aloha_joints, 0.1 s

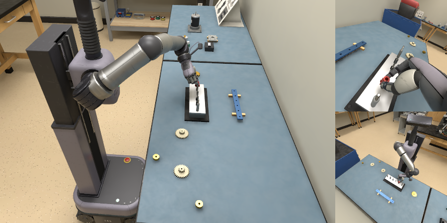R joints 127 -17 59 77 107 96 -2, 482 109 87, 47 2 -88, -1 -100 -3, 4, tips 13 26 105, 13 49 106, 6 37 56, -8 35 50. Torso joints 675. Base. Camera 414 -879 770, -5 75 -66, 100 8 0
[2.215, -0.300, 1.027, 1.344, 1.863, 1.671, -0.028, 0.05, 0.013, 0.026, 0.105, 0.013, 0.049, 0.106, 0.006, 0.037, 0.056, -0.008, 0.035, 0.050, 0.675, 0.000, 0.000, 0.000]

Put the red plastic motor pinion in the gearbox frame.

[2.210, -0.315, 1.019, 1.334, 1.861, 1.682, -0.033, 0.01, 0.013, 0.033, 0.103, 0.014, 0.042, 0.104, 0.006, 0.037, 0.056, -0.008, 0.035, 0.050, 0.675, 0.000, 0.000, 0.000]
